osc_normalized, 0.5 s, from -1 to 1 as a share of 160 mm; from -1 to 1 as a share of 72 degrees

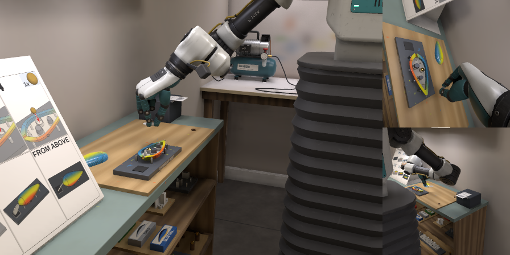R 332 -477 85, -18 -17 -97, 69 -73 0, 0, tips 17 34 125, 17 52 126, 7 44 66, -10 41 59, -22 41 53. Base. Camera 1167 -32 352, -89 -36 -28, -38 92 3

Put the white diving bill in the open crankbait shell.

[-0.003, 0.000, -0.002, 0.000, 0.000, 0.000, 1.00, -0.007, 0.001, 0.002, 0.000, 0.000, 0.000, 0.000, 0.000, 0.000, 0.000, 0.000, 0.000, 0.000, 0.000, 0.000, -0.039, -0.268, 0.120]
